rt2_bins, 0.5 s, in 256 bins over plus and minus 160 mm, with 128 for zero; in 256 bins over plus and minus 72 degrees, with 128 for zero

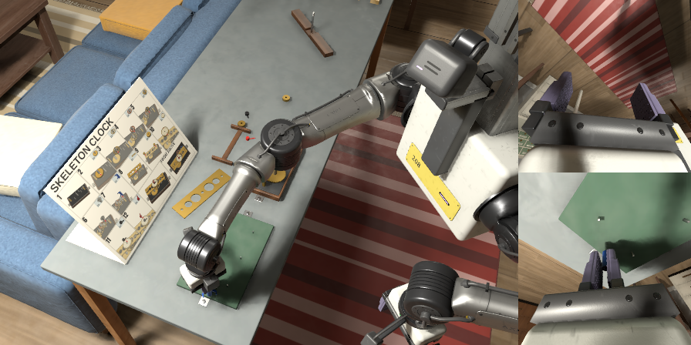R 680 -10 854, 1 0 -100, -97 -23 -1, 11. L 377 311 1086, 0 0 -100, 0 -100 0, 94. Base. Camera 731 486 1946, -22 -56 -80, -93 36 0

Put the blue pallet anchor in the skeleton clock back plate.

0 129 128 154 128 128 128 235 128 128 128 128 128 128 0 128 128 128
